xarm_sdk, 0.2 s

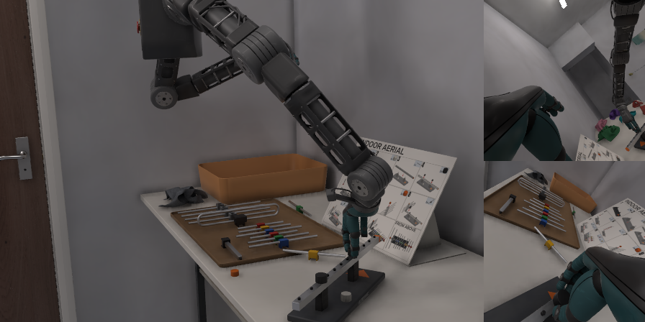R 368 -536 93, -2 1 -100, 17 99 1, 22, tips 14 26 125, 24 63 125, 7 63 126, -10 40 66. L 359 122 459, 25 -66 -71, -24 67 -70, 96, tips 15 12 123, 21 -106 124, 4 -106 125, -13 -107 122. Base. Camera -70 -1809 579, 14 97 -20, 99 -15 -4
right.set_servo_cartesian([367.7, -535.5, 93.4, 179.5, -1.2, 170.5])
right.set_gripper_position(191)
right.move_thumb(14.5, 26.2, 124.5)
right.move_index(23.9, 62.9, 125.2)
right.move_middle(6.7, 62.7, 125.6)
right.move_ring(-10.4, 40.1, 66.1)
left.set_servo_cartesian([359.3, 121.7, 459.4, -135.3, 0.2, -159.8])
left.set_gripper_position(850)
left.move_thumb(15.1, 12.0, 123.1)
left.move_index(21.1, -105.7, 124.2)
left.move_middle(4.0, -106.2, 125.3)
left.move_ring(-12.5, -106.9, 121.5)
base.move(0.0, 0.0, 0.0)

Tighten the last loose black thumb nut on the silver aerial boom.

right.set_servo_cartesian([366.9, -535.6, 93.4, 179.9, -0.6, 151.0])
right.set_gripper_position(179)
right.move_thumb(15.0, 26.4, 124.4)
right.move_index(23.9, 58.9, 125.2)
right.move_middle(6.7, 63.7, 125.6)
right.move_ring(-10.4, 40.1, 66.2)
left.set_servo_cartesian([358.8, 121.5, 459.0, -135.3, 0.2, -159.8])
base.move(0.0, 0.1, 0.0)
